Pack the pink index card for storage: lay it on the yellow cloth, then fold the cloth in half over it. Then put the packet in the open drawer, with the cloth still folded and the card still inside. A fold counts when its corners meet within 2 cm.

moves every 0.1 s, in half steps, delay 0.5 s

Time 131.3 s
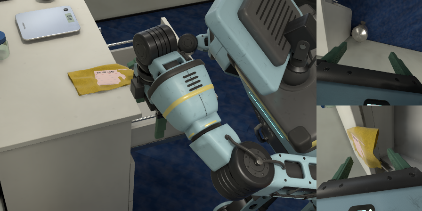C546 R503812590418546467543589517090e623768609 L512728455500600500537500407110e557707403

R467460494487540444500e376460543
R467466492486544448500e377456533
R467482490485550458500e395456521
R469496490486556466500e412462511
R469508490487560472500e419476502
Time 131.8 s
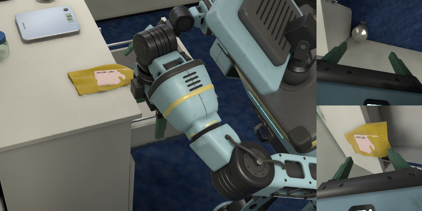C546 R500799590437575478576565506090e606759619 L512728455500600500537500407110e557707403

R467514488489564478500e424478497
R467518488491566479500
R469516488491566479500
R469516488490566481500
R469518486490564481500
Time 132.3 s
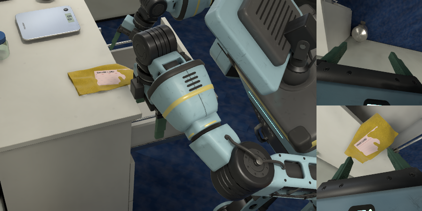C546 R492794588465593489587529461090e579749624 L512728455500600500537500407110e557707403

R471520486488560480500
R477522489492550483500
R485524494495530491500
R494522497498512498500
hold
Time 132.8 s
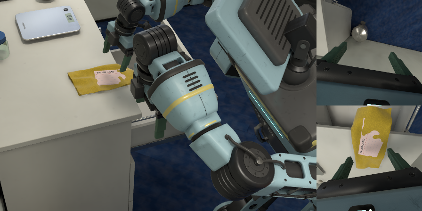C546 R484798585479598498557510418090e564744622 L512728455500600500537500407110e557707403

R500502500500500500500
hold
hold
R498510500500502496497
R498524502501502492496
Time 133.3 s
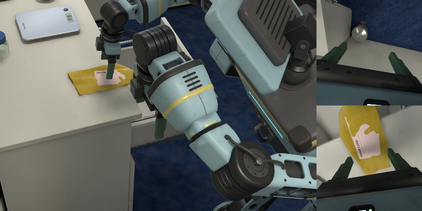C546 R479804583490599498524500403090e552740618 L512728455500600500537500407110e557707403

R496536503501504488500
R496540503504504486500
R498536502503502490500
R498526500500502496500
R500518500
R500510500500500500500
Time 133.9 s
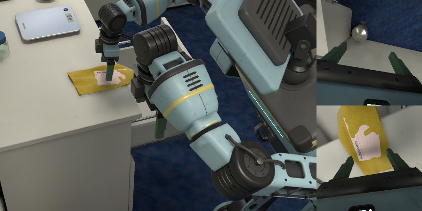C546 R478808583494600498522500403086e549738617 L512728455500600500537500407110e557707403

R500506500
hold
hold
hold
R500504502500500500490
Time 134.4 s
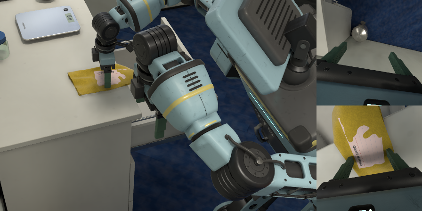C546 R478815583500600500520500402086e544737614 L512728455500600500537500407110e557707403

R500504502500500500490
R502504502500500500490
R502504502502500500495
hold
hold
hold
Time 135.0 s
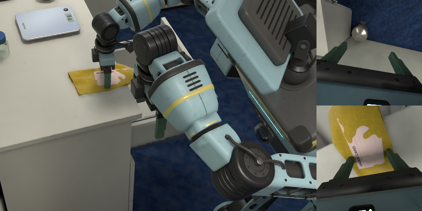C546 R478815583500600499520499402077e544737614 L512728455500600500537500407110e557707403

hold
R492504497
R481504492
R467504486
R458504481500500500500e461492473
R452504478e456496468
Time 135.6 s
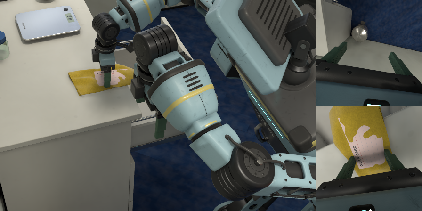C546 R478815583500600500520500402075e544737614 L512728455500600500537500407110e557707403

R452504478
R452504478
R452504478e453482460
R456502480e457486460
R462496485
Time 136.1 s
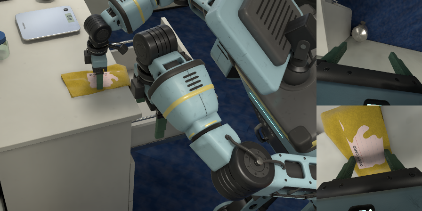C546 R470815580500600499520499402075e538735610 L512728455500600500537500407110e557707403

R475486491500500502500
R485476494499500506500
R486466496496500514500
R484462496496500520500
R482460496495500524500
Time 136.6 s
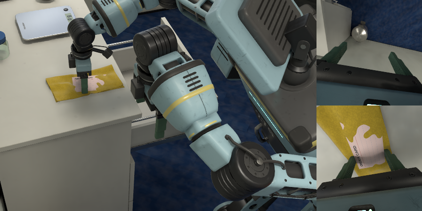C546 R458815574500600500520500402075e525732599 L511728455500600500537500407110e557707403

R480462496495500524500
R484468498496500520500
R490478499498500514500
R494488499
hold
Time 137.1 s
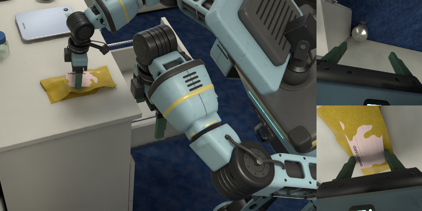C546 R453806573487599497521500402075e529731603 L512728455500600500537500407110e557707403

hold
hold
hold
hold
hold
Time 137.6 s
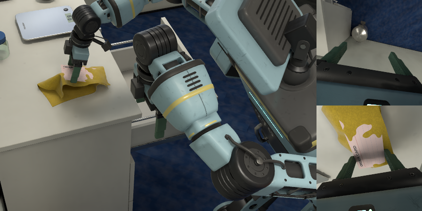C546 R451801572476597495520500402075e532731606 L512728455500600500537500407110e557707403

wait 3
L497512508504500502500e505500489
L496528518511498505493e504502480
L492552531519496510500e506512467
L487572543527496513494e501532462
L484586550532496516500
L483594556536494519494
L483596558538494519500
L483594558538496519494
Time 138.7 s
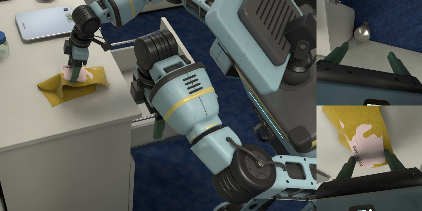C546 R451801572477597495520500402075e532731606 L510734459495600508539509408103e557708399

L481594558538494519500
L481594558538494519494
L483594558538494519500
L483592558536494519493
L483592556536494521500
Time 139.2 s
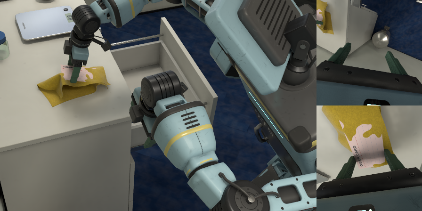C546 R451801572476597495520500402075e532731606 L506758474478590537538543418086e556728390

L483590556538494521494
L483592556538494519500
L483590554538494519495
L486584551534494518500
L488574545530494518500
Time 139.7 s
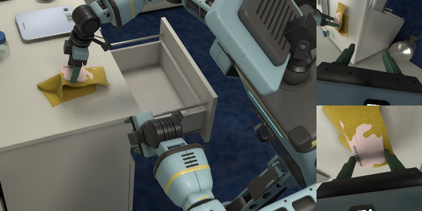C546 R451801572476597495520500402075e532731606 L501783489462568562532573440073e559755388

L490556533523496513500
L494536519515498508500
L495518509507498505500
hold
hold
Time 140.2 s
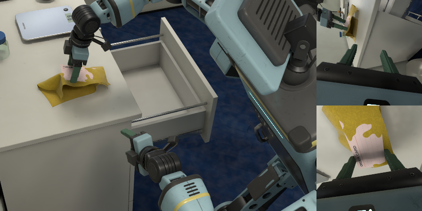C546 R451801572476597495520500402075e532731606 L497805503450538577520592468062e568783397

hold
R508510501500500496500
R518522502501500490500
R530534504502500482500
R537544507505500478500
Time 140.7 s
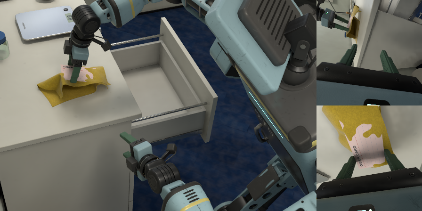C546 R451801572476597495520500402075e532731606 L496810506447531579517595474062e570788400

R537546507505500478500
R532540502504500480500
R525530497504500484500
R517522490503500490500
R515512476501500494500
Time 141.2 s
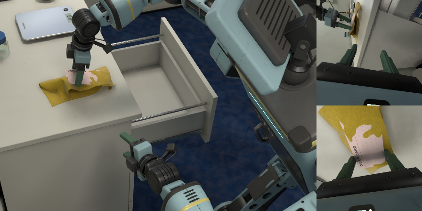C546 R456808573488599497520500402075e531731605 L496810506447531579517595474062e570788400

R517506460
R521504448
R523504442e491502491
R524504438e487502488 L500500500
R524504438e489498489
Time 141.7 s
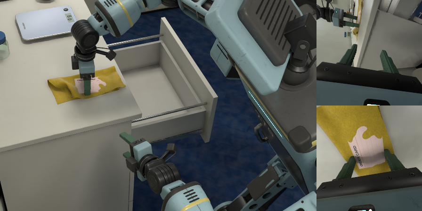C546 R462815572499600500520500402075e528732602 L496810505447531579517595474062e570788400

R524504438
R524504438
R524504438
R522502438
R519500446
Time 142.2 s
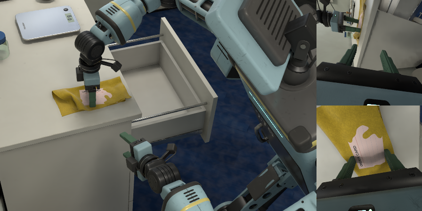C546 R469815556500600500520500402075e525731599 L496810506447531579517595474062e570788400

R515494458500500504500
R509480477497500510500
R501468492496500518500
R496458503495500526500
R493454507494500530500
